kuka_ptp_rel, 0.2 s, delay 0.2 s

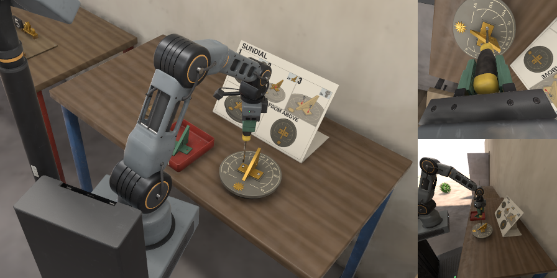R joints 19 21 106 0 53 -129, 475 -140 1078, 0 0 -100, 94 34 0, 29. Torso joints 595. Base. Camera -570 -413 1982, 69 27 -67, 39 -92 3

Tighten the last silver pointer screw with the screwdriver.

PTP_REL {A1 -0.02, A2 0.13, A3 0.05, A4 0.05, A5 -0.21, A6 -7.69}
GRIP(0.0)
